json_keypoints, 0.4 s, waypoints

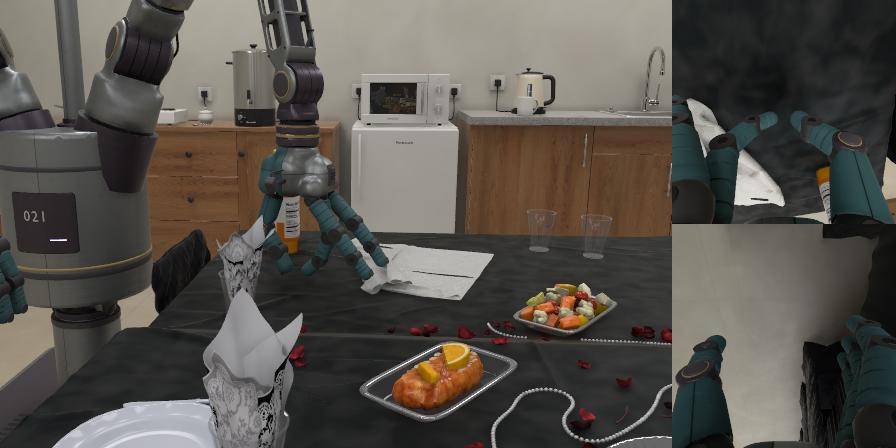R 742 126 48, 0 0 -100, 0 100 0, 202, tips 0 -119 232, 37 116 235, 0 116 235, -37 116 235. L 322 602 -1, -1 -2 -100, -31 -95 2, 21, tips 0 26 232, 37 -158 212, 0 -24 234, -37 -164 206. Camera 1581 775 364, -97 -7 -22, -8 100 0
{"right": {"points": [741.9, 125.8, 168.3, 741.7, 14.7, 48.5, 741.6, 236.4, 48.1], "thumb": [0.0, -119.0, 232.1], "index": [36.8, 116.4, 234.7], "middle": [0.0, 116.4, 234.7], "ring": [-36.8, 116.4, 234.7]}, "left": {"points": [323.0, 604.3, 119.4, 316.0, 582.4, -0.1, 328.6, 621.7, -0.9], "thumb": [0.0, 25.9, 231.9], "index": [36.8, -157.9, 212.4], "middle": [0.0, -23.6, 234.1], "ring": [-36.8, -164.0, 206.4]}}

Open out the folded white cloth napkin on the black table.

{"right": {"points": [741.6, 125.5, 168.5, 741.6, 14.5, 48.6, 741.4, 236.2, 48.4]}, "left": {"points": [320.6, 618.8, 174.1, 315.5, 602.5, 54.4, 324.6, 630.9, 53.9], "thumb": [0.0, 21.4, 230.9], "index": [36.9, -163.0, 207.1], "middle": [0.0, -18.9, 233.2], "ring": [-36.9, -162.6, 207.8]}}
